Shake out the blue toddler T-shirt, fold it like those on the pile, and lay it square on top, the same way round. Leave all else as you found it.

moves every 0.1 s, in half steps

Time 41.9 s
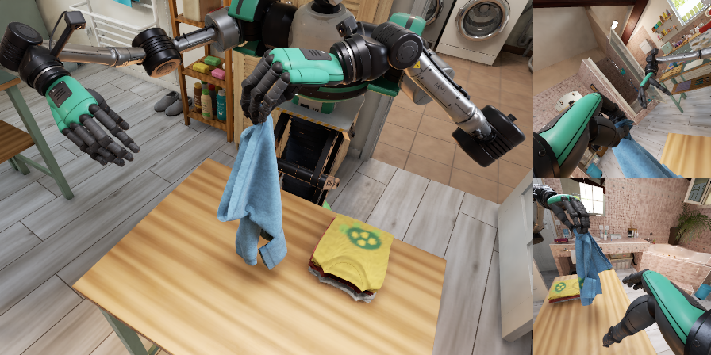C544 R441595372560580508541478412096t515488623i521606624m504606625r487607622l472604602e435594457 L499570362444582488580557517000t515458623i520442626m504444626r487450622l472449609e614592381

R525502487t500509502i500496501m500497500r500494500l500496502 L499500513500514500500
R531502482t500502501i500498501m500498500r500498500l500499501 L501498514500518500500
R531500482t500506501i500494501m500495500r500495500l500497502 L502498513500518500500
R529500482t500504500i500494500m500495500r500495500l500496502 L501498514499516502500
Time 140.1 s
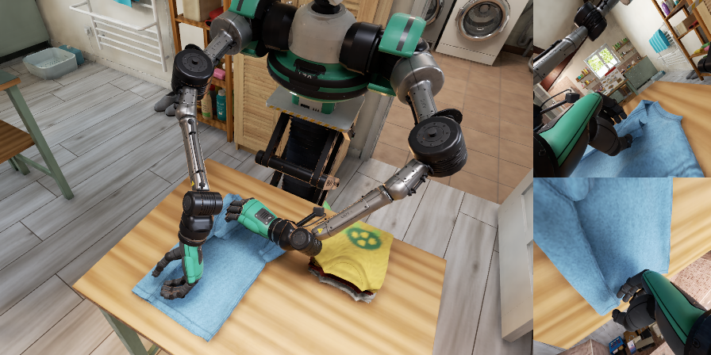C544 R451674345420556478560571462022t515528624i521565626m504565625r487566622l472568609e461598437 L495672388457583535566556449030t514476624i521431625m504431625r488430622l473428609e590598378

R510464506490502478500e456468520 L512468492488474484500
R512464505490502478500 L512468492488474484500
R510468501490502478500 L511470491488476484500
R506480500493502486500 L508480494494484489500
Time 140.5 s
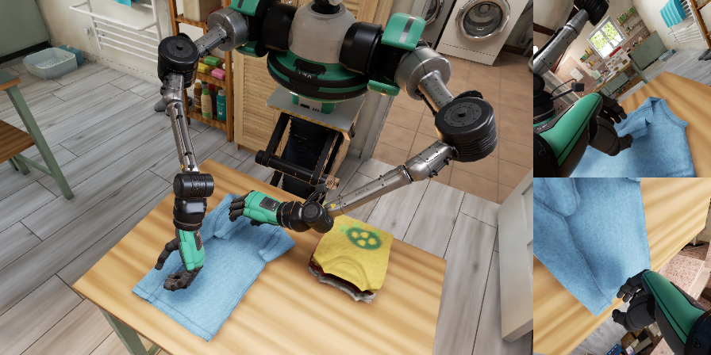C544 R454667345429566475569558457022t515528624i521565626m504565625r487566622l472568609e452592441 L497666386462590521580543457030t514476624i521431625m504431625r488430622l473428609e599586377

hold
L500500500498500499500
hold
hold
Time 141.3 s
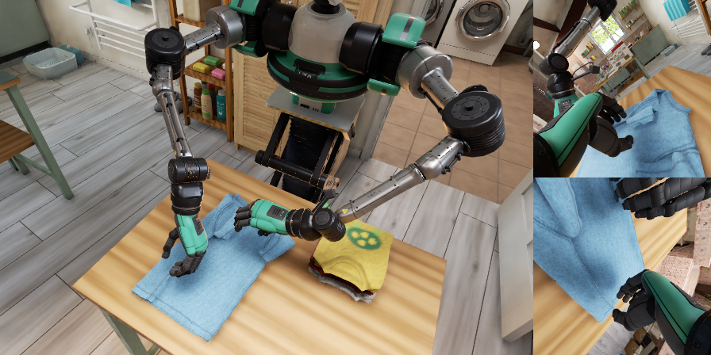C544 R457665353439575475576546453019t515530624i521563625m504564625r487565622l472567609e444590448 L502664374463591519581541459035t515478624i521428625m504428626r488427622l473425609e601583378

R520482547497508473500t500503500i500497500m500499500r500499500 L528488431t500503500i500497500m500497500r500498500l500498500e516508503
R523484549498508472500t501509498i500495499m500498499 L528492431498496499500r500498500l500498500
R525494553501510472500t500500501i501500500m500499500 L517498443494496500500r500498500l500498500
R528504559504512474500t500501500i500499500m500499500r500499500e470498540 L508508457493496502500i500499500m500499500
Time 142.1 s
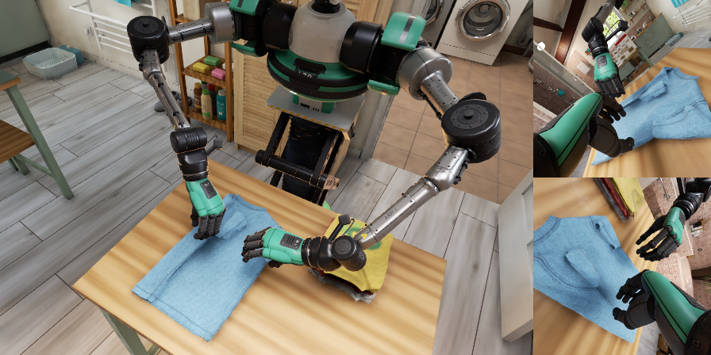C544 R470665377466593485579520441016t515531624i521562625m504563626r487563622l472566609e429590466 L507666355460591509582540459042t515482625i521425625m504425626r487424622l473422609e602588378

R537508564505514476500m500499500 L500512466490496505500
R536508563505512476500e480506544 L500510466490498505500t500501500i500499500r500499500l500499500
R534508561507512474500t500504499i500498499m500498499e482504542 L503512466489498504500t500501500
R533508560507514474500t500501500i500499500m500499500 L505514467490496502500t500501500m500499500r500499500l500499500
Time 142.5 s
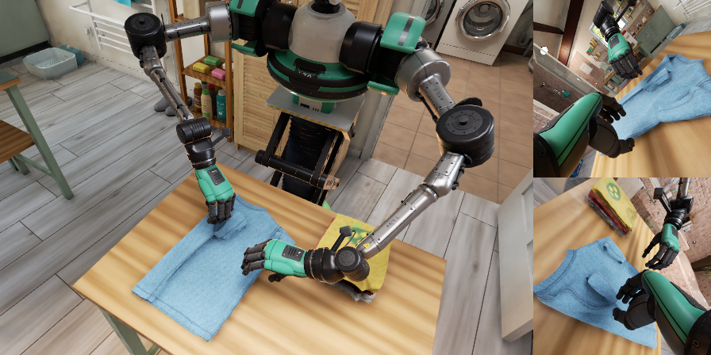C544 R477667390482598491575508435014t515532624i521562625m504562625r487563622l472565609e425592475 L507669348457590502582539458044t515483625i521424625m504424626r487423622l473421609e601591378

R533510560505514476500t500503500i500498500m500499500 L505514467492496503500
R534508559505514476500t500499501i500500501r500499500l500499500 L503510466490496505500t500501500i500499500r500499500l500499500
R537510561505514476500t500502500i500499500m500499500 L505514470490496505500
R535508560506512478500t500499500i500501500m500501500 L505512473490496505500
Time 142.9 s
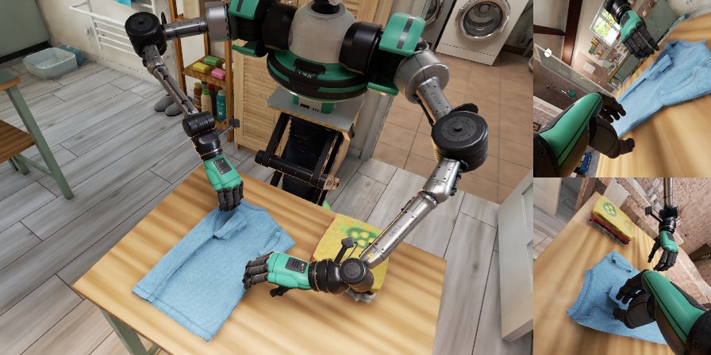C544 R485669403498600496569498427013t515533624i521561625m504561625r487562622l472564609e422595485 L508672341455589495582539458045t515483624i521423625m504423626r487422622l473420609e600594378

R523504541505508485500m500501500 L503508484
R510502516i500501500m500501500 L501502493497500500500
hold
hold
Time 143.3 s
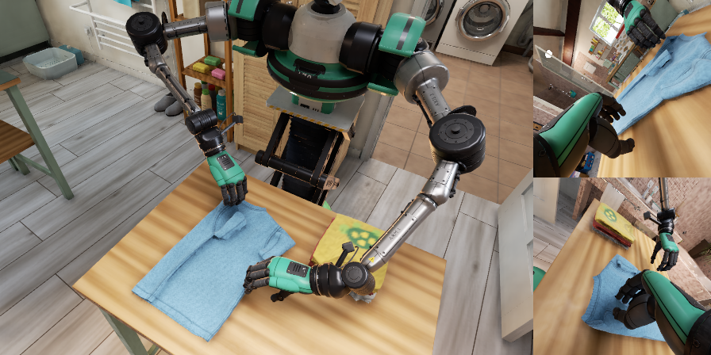C544 R487670406502600497567496426015t515532624i521562625m504562625r487562622l472564609e422596489 L508672339454589493582539457045t515484624i521423625m504423626r487422622l473420609e599596378

hold
R500498500
R496506499500498500500t500501500i500499500r500499500l500499500
R490518499502496501500t501509498i500495499m500498499
R487530499503496503500t500503500i500497500m500497500r500497500l500497500
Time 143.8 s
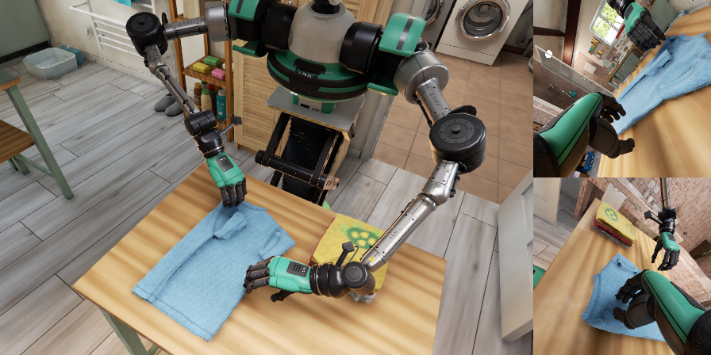C544 R486671406502600497568497427012t516534624i521560625m504561625r488561622l472563609e422596488 L508672339454589493582539457045t515484624i521423625m504423626r487422622l473420609e600596378

R486532498505496504500t500506498i500497499m500498499r500498500e503502487
R490530499503496503500t499497501i500500501m500499500
R496522499t500502500i500498500
R499520502t501510497i499494498m500497499r500496500l501496500
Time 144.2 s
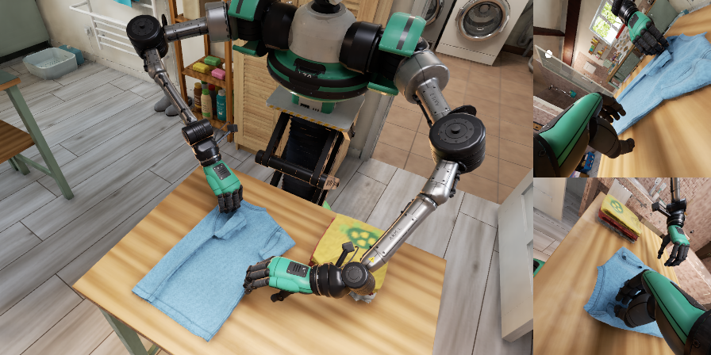C544 R484677406500600500570500428007t515537623i521558625m504559625r488559622l472561609e422597486 L508672339454589493582539457045t515484624i521423625m504423626r487422622l473420609e599596378

R500518500t500499500i500499499m500501500r500498500l500499500
R497516503t499496502i500502501m500500501r500501500l500501500
R495508509t499493502r500502500
R491502513t500497501i500502501m500501501r500501500l501500500
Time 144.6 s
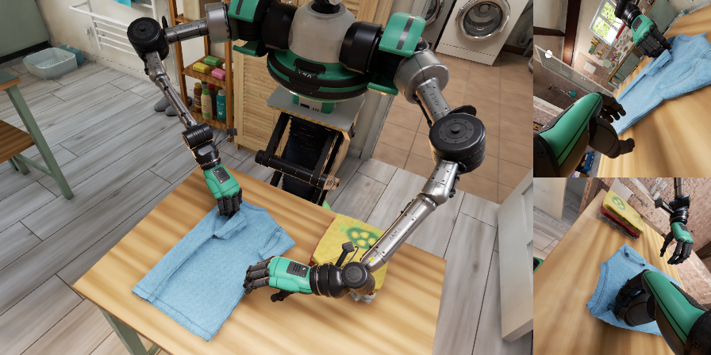C544 R484681407500600500570500428007t515536624i521558626m504559625r487558622l472560609e423599487 L508672339454589493582539457045t515484624i521423625m504423626r487422622l473420609e599596378

R490500515t501507498i500496499m500498499r500494500l500494500
R488500514t501510497i500494498m500497499
R490500515t500506498i500496498m500498499
R490500515t500501500i500499500
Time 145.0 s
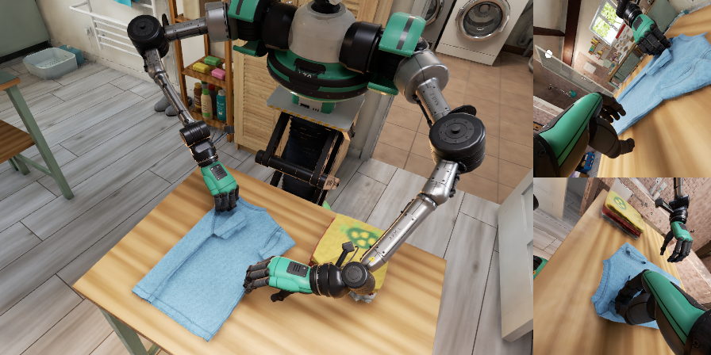C544 R482681409500600499570499428000t516543622i521554624m504557624r487553622l472555609e422598490 L508672339454589493582539457045t515484624i521423625m504423626r487422622l473420609e599596378

R490500515t500497501i500501500m500501500
R492492509r500501500l500501500
R496478502t500495501i500503500m500502500r500504500l500504500
R500466497t500492501i500506501m500504501r500509500l500507500
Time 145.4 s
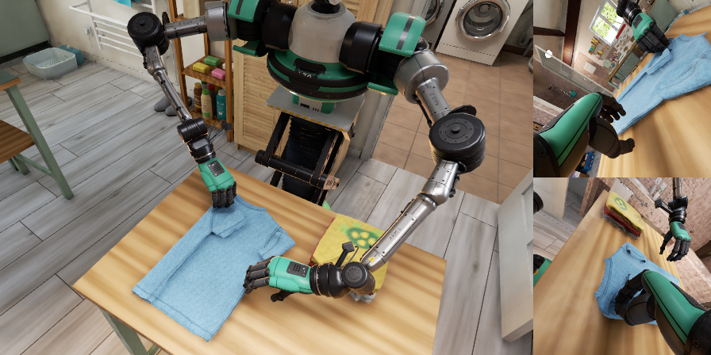C544 R480679411500600499570499428002t515540623i521555624m504558624r487554622l472556609e421597493 L508672339454589493582539457045t515484624i521423625m504423626r487422622l473420609e599596378

R501464496t500491501i500507501m500504501r500509500l501508500
R501464496t500492501i500507501m500505501r500508500l501508500
R502466494r500505500l500506500
R501472496
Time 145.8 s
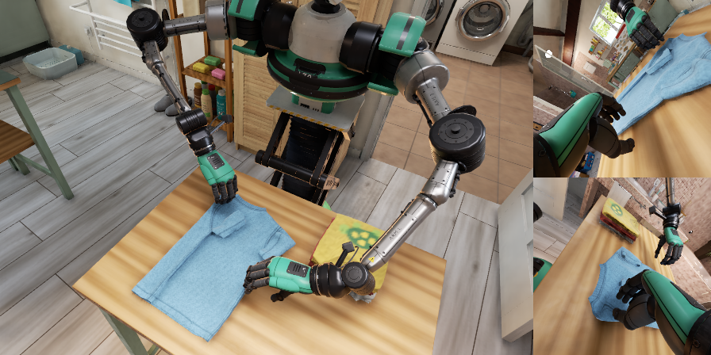C544 R480672410500600499570499428018t515530624i521564626m504563626r487564622l473565609e421595494 L508672339454589493582539457045t515484624i521423625m504423626r487422622l473420609e599596378

hold
hold
R502500501
hold
R514502491498498499500t500499500i500501500m500501500r500501500l500501500e500496484
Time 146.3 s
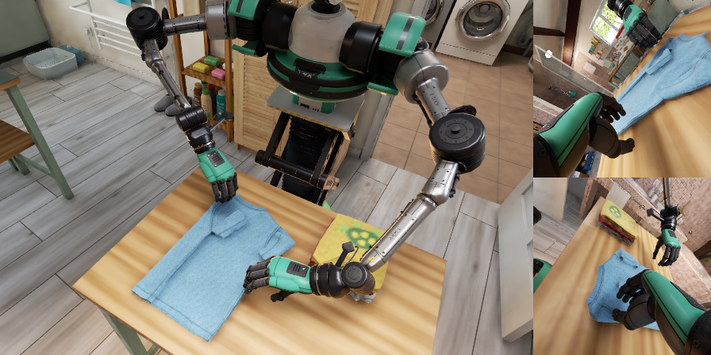C544 R480670410500600500570499428020t515530624i521564626m504564626r487565622l472567609e421594494 L508672339454589493582539457045t515484624i521423625m504423626r487422622l473420609e599596378

R532504475494498495500
R548504463491498492500t500498500i500502500m500502500r500502500l500502500
R555502458491496489500
R556500456491496489500t500498500i500502500m500502500r500502500l500502500
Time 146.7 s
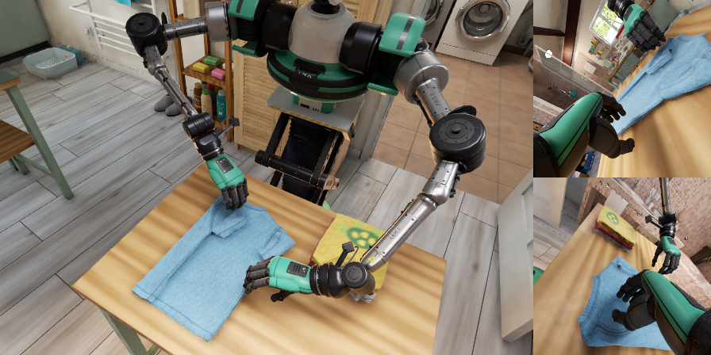C544 R489671403505600495571493430023t515528624i521566626m504566626r487567622l472568609e422596486 L508672339454589493582539457045t515484624i521423625m504423626r487422622l473420609e600596378

R558498458489496491500t500498500
R558498458489496491500t500498500i500502500m500502500r500502500l500502500
R555496455489496491500e521514452
R551498454489496491500t500498500i500502500m500502500r500502500l500502500e521514455
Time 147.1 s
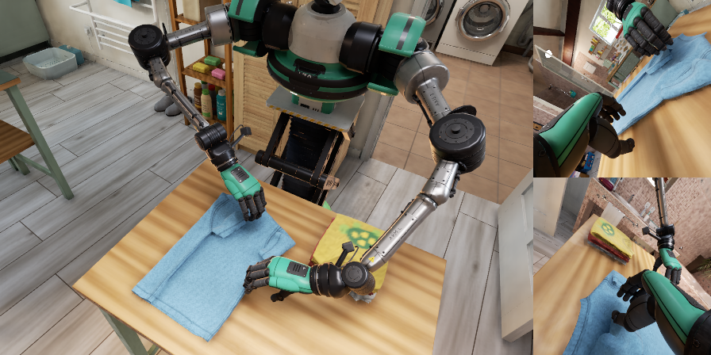C544 R501670394512599489572483433027t515526624i521568626m504568626r487569622l472570609e426600476 L508672339454589493582539457045t515484624i521423625m504423626r487422622l473420609e599596378

R552498455489496491500e522516456
R551504459491498489500e524522460
R543514463
R536524470495500496500
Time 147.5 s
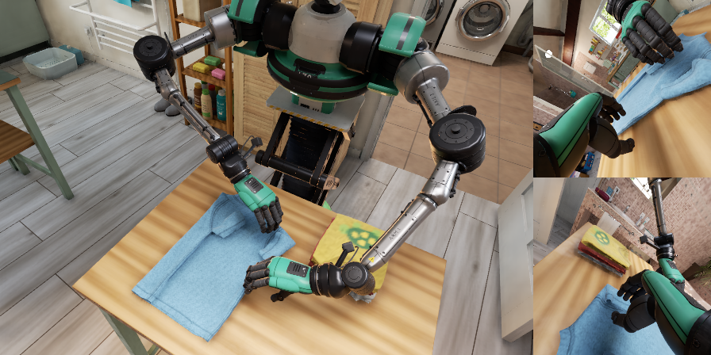C544 R511672385519597484572475435030t515525624i521569626m504569626r487570622l472571609e431604467 L508672339454589493582539457045t515484624i521423625m504423626r487422622l473420609e599596378

R536528473495500496500
R528526480495500496500
R516524490
R504522498
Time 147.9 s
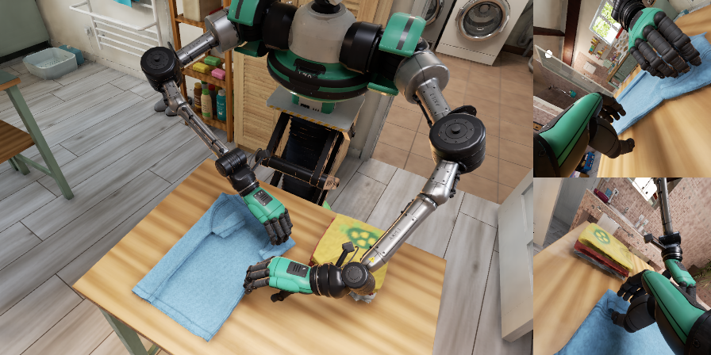C544 R517677381521596482572472436030t515525624i521569626m504569626r487570622l472571609e436609463 L508672339454589493582539457045t515484624i521423625m504423626r487422622l473420609e599596378

R499520502
R499516502
hold
hold
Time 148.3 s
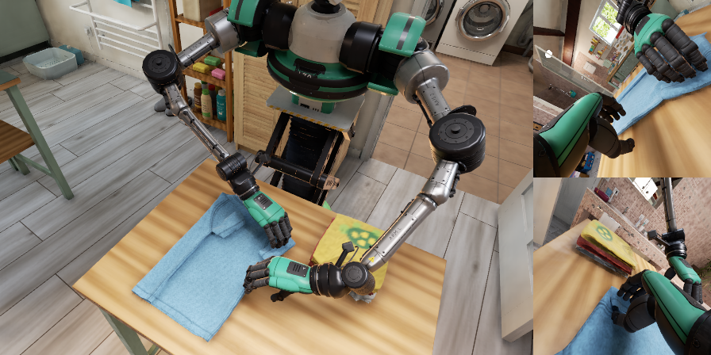C544 R517680381521596481572472436029t515525624i521569626m504569626r487570622l472571609e437610462 L508672339454589493582539457045t515484624i521423625m504423626r487422622l473420609e599596378

hold
R503502497506500508500t500499500
R504504495512500513500
R505504494515500516500
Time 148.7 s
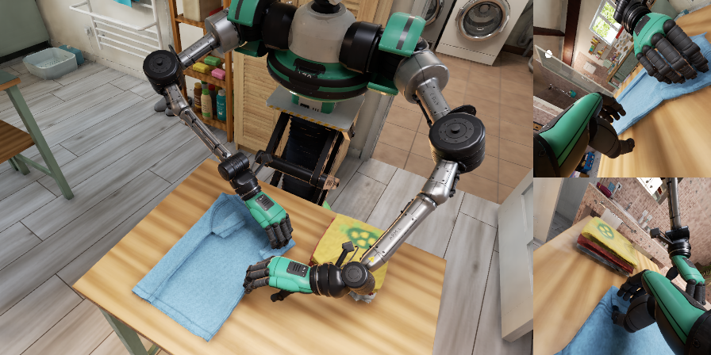C544 R518681381516598485573478435029t515525624i521569626m504569626r487570622l472571609e438610460 L508672339454589493582539457045t515484624i521423625m504423626r487422622l473420609e599596378

R505502494514500515500i500499499m500499499r500497500l500498500
Rt500506499i500495499m500498499r500493500l500493500
Rt501514497i500492498m500496499
R499500502497500497500t502522494i499489498m500494499
